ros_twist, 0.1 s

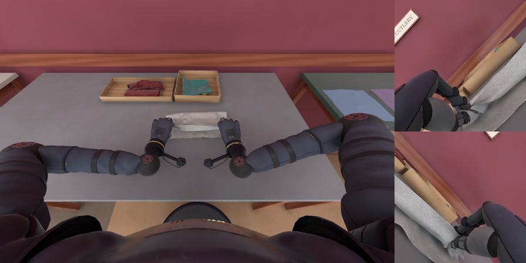R 487 -110 39, 72 -5 -69, 68 21 70, 0, tips 16 43 126, 25 52 126, 8 52 127, -10 43 56, -22 41 51. L 490 120 39, 71 0 -70, -68 21 -70, 0, tips 15 -35 125, 24 -48 125, 8 -49 127, -10 -43 56, -22 -41 51. Base. Head 0 54. Camera 123 0 507, 58 0 -81, 0 -100 0

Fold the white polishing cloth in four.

right_twist: {linear: {x: 0.000, y: 0.000, z: 0.000}, angular: {x: 0.00, y: 0.00, z: 0.00}}
right_gripper: {position: 0.000}
right_thumb: {thumb_x: 0.000, thumb_y: 0.000, thumb_z: 0.000}
right_index: {index_x: 0.000, index_y: 0.000, index_z: 0.000}
right_middle: {middle_x: 0.000, middle_y: 0.000, middle_z: 0.000}
right_ring: {ring_x: 0.000, ring_y: 0.000, ring_z: 0.000}
right_little: {little_x: 0.000, little_y: 0.000, little_z: 0.000}
left_twist: {linear: {x: -0.004, y: 0.000, z: -0.002}, angular: {x: 0.00, y: -0.02, z: 0.00}}
left_gripper: {position: 0.000}
left_thumb: {thumb_x: 0.000, thumb_y: 0.000, thumb_z: 0.000}
left_index: {index_x: 0.000, index_y: 0.000, index_z: 0.000}
left_middle: {middle_x: 0.000, middle_y: 0.000, middle_z: 0.000}
left_ring: {ring_x: 0.000, ring_y: 0.000, ring_z: 0.000}
left_little: {little_x: 0.000, little_y: 0.000, little_z: 0.000}
cmd_vel: {linear: {x: 0.000, y: 0.000}, angular: {z: 0.00}}
head: {pan: 0.00, tilt: 0.00}
